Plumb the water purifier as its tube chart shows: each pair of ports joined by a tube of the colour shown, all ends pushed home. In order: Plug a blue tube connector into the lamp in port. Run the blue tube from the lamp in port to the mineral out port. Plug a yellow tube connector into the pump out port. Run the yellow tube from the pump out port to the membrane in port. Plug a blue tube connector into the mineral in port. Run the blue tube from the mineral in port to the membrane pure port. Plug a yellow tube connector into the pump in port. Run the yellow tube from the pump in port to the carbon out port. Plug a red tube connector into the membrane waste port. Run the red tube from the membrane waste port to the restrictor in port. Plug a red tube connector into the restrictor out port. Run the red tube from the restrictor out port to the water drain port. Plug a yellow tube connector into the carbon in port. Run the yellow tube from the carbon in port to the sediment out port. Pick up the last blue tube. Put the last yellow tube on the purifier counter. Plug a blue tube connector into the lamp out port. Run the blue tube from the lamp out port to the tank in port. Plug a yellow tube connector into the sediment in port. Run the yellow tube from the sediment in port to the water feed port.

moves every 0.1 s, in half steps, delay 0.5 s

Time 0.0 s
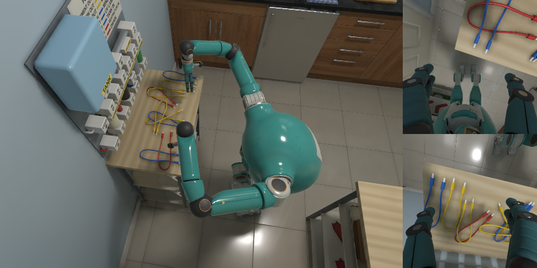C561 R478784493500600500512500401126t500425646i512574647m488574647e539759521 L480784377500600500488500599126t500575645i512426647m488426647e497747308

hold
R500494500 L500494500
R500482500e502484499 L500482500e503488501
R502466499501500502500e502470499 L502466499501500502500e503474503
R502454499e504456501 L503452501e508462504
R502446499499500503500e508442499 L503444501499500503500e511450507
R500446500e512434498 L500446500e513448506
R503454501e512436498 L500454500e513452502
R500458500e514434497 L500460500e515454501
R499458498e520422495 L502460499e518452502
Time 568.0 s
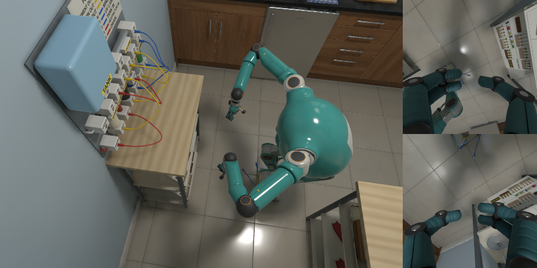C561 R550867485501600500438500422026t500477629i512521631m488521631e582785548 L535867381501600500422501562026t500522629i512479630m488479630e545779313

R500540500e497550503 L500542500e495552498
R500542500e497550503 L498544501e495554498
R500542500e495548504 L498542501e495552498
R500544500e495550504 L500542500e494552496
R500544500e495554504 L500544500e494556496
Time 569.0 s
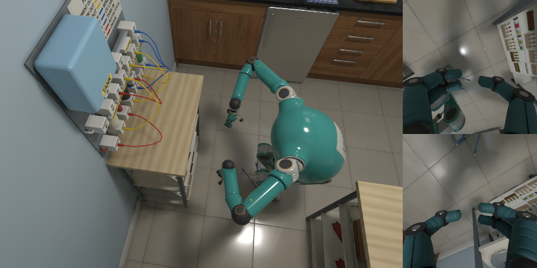C561 R550891485501600500438500422026t500477629i512521631m488521631e580814551 L534892381501600500422501562026t500522629i512479630m488479630e543809311

hold
R500504500 L500504500
hold
hold
hold
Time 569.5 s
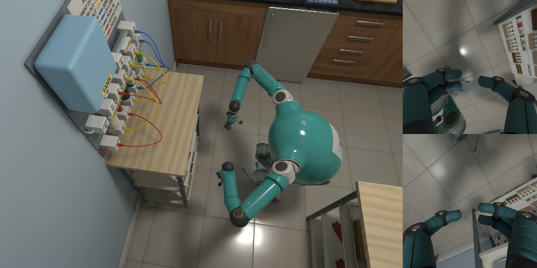C561 R550897485501600500438500422026t500477629i512521631m488521631e579821551 L534897381501600500421501562026t500522629i512479630m488479630e542816310

hold
hold
hold
hold
hold
hold
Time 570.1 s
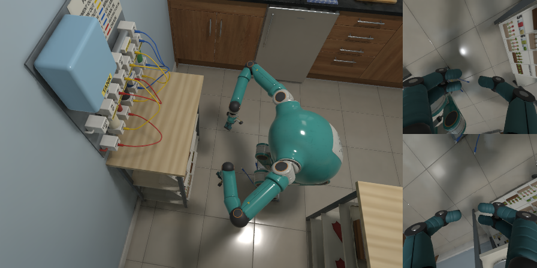C561 R550897485501600500438500422026t500477629i512521631m488521631e579821551 L534897381501600500421501562026t500522629i512479630m488479630e542817310

hold
hold
hold
hold
hold
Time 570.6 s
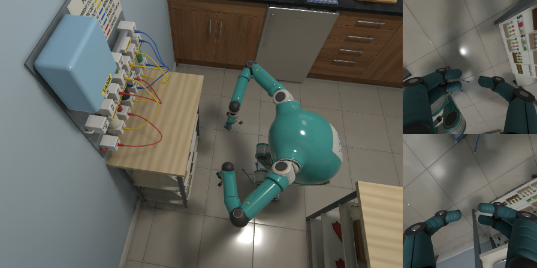C561 R550897485501600500438500422026t500477629i512521631m488521631e579821551 L534898381501600500421501562026t500522629i512479630m488479630e542817310

hold
hold
hold
hold
hold
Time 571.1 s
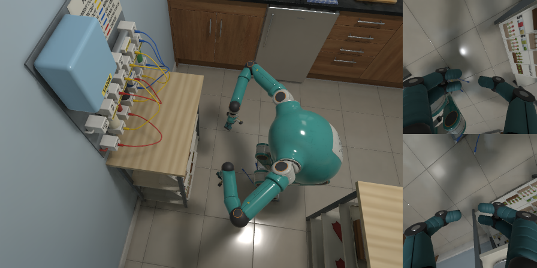C561 R550897485501600500438500422026t500477629i512521631m488521631e579821551 L534898381501600500421501562026t500522629i512479630m488479630e542817310

hold
hold
hold
hold
hold
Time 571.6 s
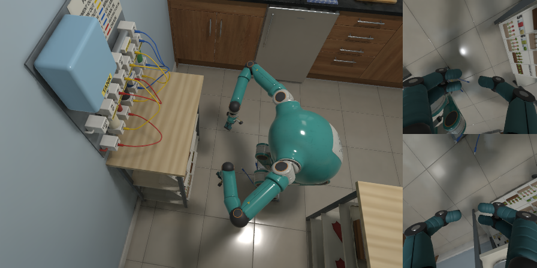C561 R550897485501600500438500422026t500477629i512521631m488521631e579821551 L534898381501600500421501562026t500522629i512479630m488479630e542817310

hold
hold
hold
hold
hold
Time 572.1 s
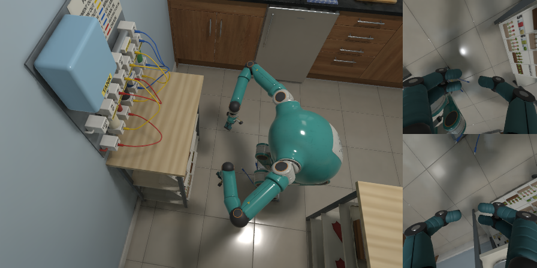C561 R550897485501600500438500422026t500477629i512521631m488521631e579821551 L534898381501600500421501562026t500522629i512479630m488479630e542817310

hold
hold
hold
hold
hold
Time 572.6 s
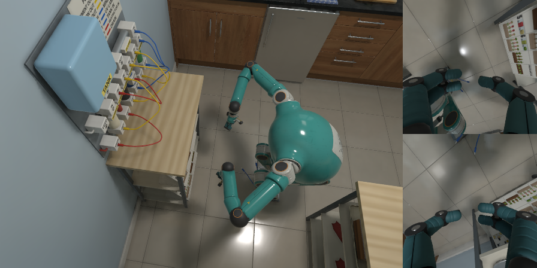C561 R550897485501600500438500422026t500477629i512521631m488521631e579821551 L534898381501600500421501562026t500522629i512479630m488479630e542817310

hold
hold
hold
hold
hold
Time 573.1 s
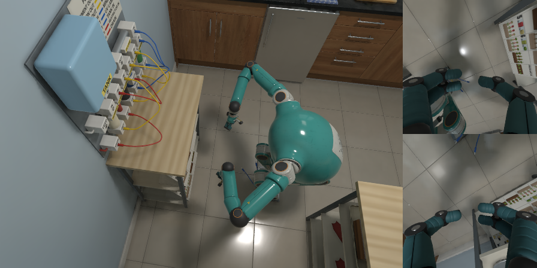C561 R550897485501600500438500422026t500477629i512521631m488521631e579821551 L534898381501600500421501562026t500522629i512479630m488479630e542817310

hold
hold
hold
hold
hold
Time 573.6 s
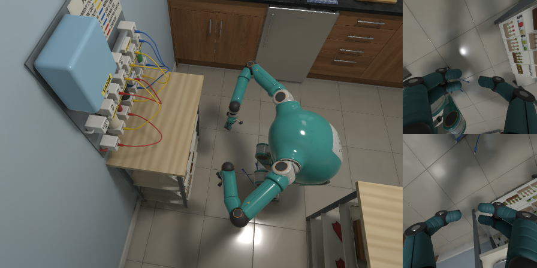C561 R550897485501600500438500422026t500477629i512521631m488521631e579821551 L534898381501600500421501562026t500522629i512479630m488479630e542817310

hold
hold
hold
hold
hold
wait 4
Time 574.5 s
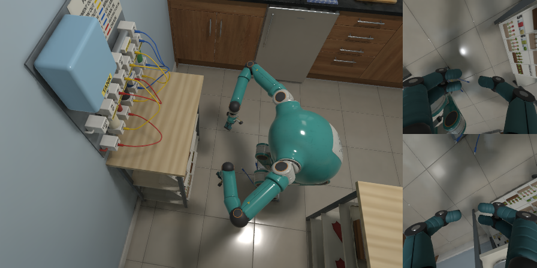C561 R550897485501600500438500422026t500477629i512521631m488521631e579821551 L534898381501600500421501562026t500522629i512479630m488479630e542817310

hold
hold
hold
hold
hold
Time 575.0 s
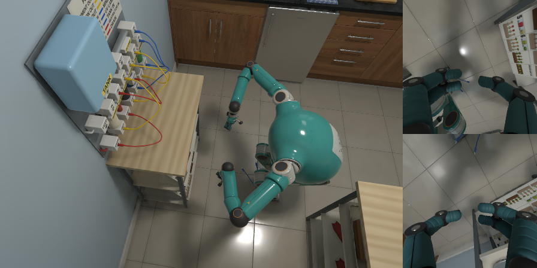C561 R550897485501600500438500422026t500477629i512521631m488521631e579821551 L534898381501600500421501562026t500522629i512479630m488479630e542817310

hold
hold
hold
hold
hold
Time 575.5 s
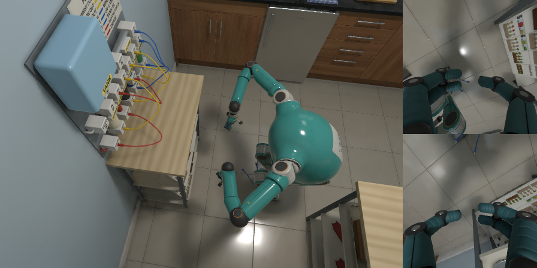C561 R550897485501600500438500422026t500477629i512521631m488521631e579821551 L534898381501600500421501562026t500522629i512479630m488479630e542817310

hold
hold
hold
hold
hold
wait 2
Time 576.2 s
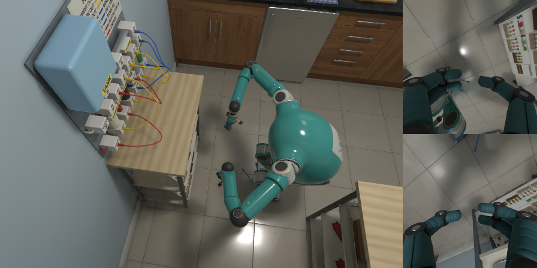C561 R550897485501600500438500422026t500477629i512521631m488521631e579821551 L534898381501600500421501562026t500522629i512479630m488479630e542817310

hold
hold
hold
hold
hold
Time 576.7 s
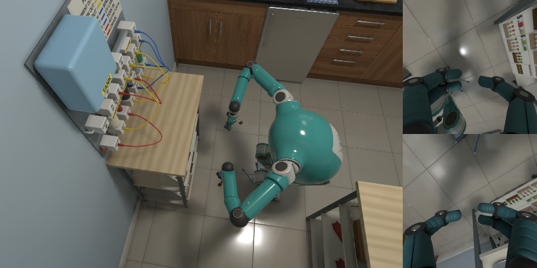C561 R550897485501600500438500422026t500477629i512521631m488521631e579821551 L534898381501600500421501562026t500522629i512479630m488479630e542817310

hold
hold
hold
hold
hold
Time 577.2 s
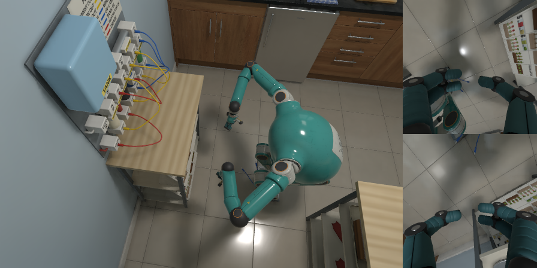C561 R550897485501600500438500422026t500477629i512521631m488521631e579821551 L534898381501600500421501562026t500522629i512479630m488479630e542817310

hold
hold
hold
hold
hold
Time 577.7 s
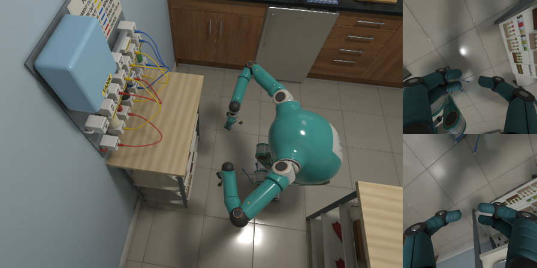C561 R550897485501600500438500422026t500477629i512521631m488521631e579821551 L534898381501600500421501562026t500522629i512479630m488479630e542817310

hold
hold
hold
hold
hold
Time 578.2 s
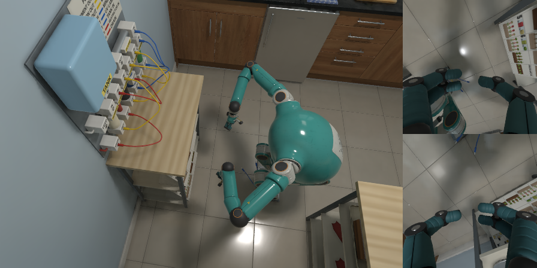C561 R550897485501600500438500422026t500477629i512521631m488521631e579821551 L534898381501600500421501562026t500522629i512479630m488479630e542817310

hold
hold
hold
hold
hold
hold
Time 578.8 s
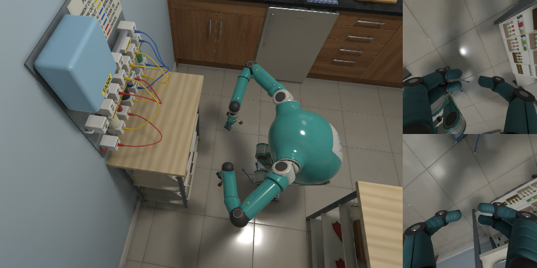C561 R550897485501600500438500422026t500477629i512521631m488521631e579821551 L534898381501600500421501562026t500522629i512479630m488479630e542817310

hold
hold
hold
hold
hold
hold
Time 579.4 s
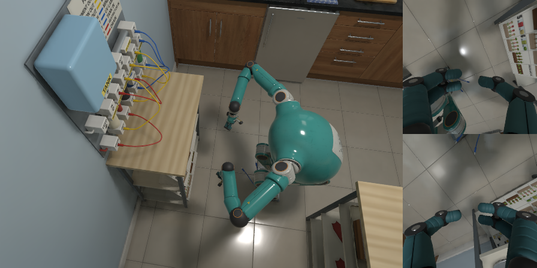C561 R550897485501600500438500422026t500477629i512521631m488521631e579821551 L534898381501600500421501562026t500522629i512479630m488479630e542817310

hold
hold
hold
hold
hold
hold
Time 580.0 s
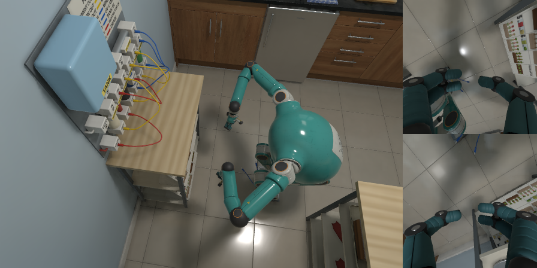C561 R550897485501600500438500422026t500477629i512521631m488521631e579821551 L534898381501600500421501562026t500522629i512479630m488479630e542817310

hold
hold
hold
hold
hold
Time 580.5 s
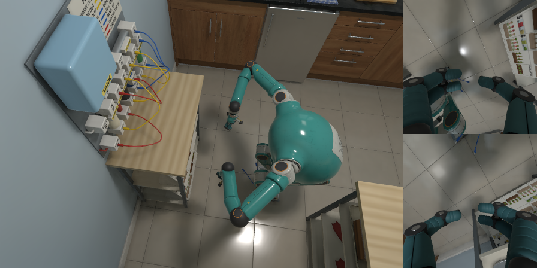C561 R550897485501600500438500422026t500477629i512521631m488521631e579821551 L534898381501600500421501562026t500522629i512479630m488479630e542817310

hold
hold
hold
hold
hold
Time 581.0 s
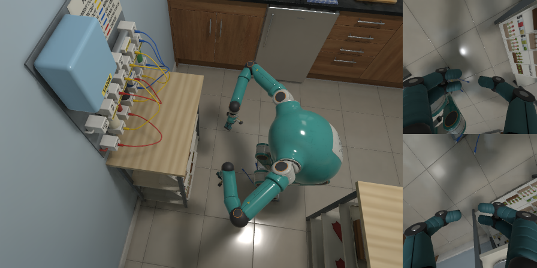C561 R550897485501600500438500422026t500477629i512521631m488521631e579821551 L534898381501600500421501562026t500522629i512479630m488479630e542817310

hold
hold
hold
hold
hold
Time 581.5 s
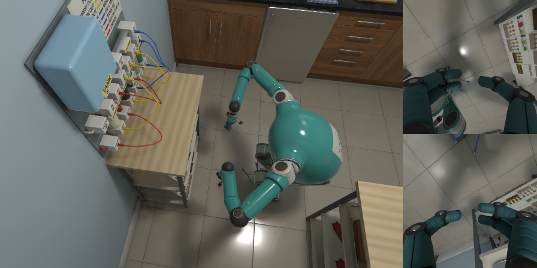C561 R550897485501600500438500422026t500477629i512521631m488521631e579821551 L534898381501600500421501562026t500522629i512479630m488479630e542817310

hold
hold
hold
hold
hold
hold
